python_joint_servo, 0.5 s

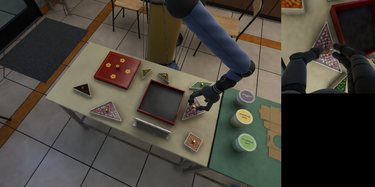R joints 88 -14 -129 64 -76 5 -57, 792 128 880, 10 -38 -92, -69 -69 21, 28, tips 0 -26 177, 15 24 178, -15 25 178. Torso joints 878. Base. Camera 1228 -213 1817, -48 -1 -88, -1 100 0
arm.servo_j([1.541, -0.253, -2.249, 1.112, -1.319, 0.086, -0.998])
arm.gripper.move(0.028)
arm.move_thumb(0.000, -0.026, 0.177)
arm.move_index(0.015, 0.024, 0.178)
arm.move_middle(-0.015, 0.025, 0.178)
torso.move(0.878)
base.move(0.000, 0.000, 0.000)

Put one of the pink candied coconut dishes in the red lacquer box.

arm.servo_j([1.507, -0.259, -2.263, 1.087, -1.295, 0.065, -0.998])
arm.gripper.move(0.015)
arm.move_thumb(0.000, -0.018, 0.177)
arm.move_index(0.015, 0.018, 0.178)
arm.move_middle(-0.015, 0.018, 0.178)
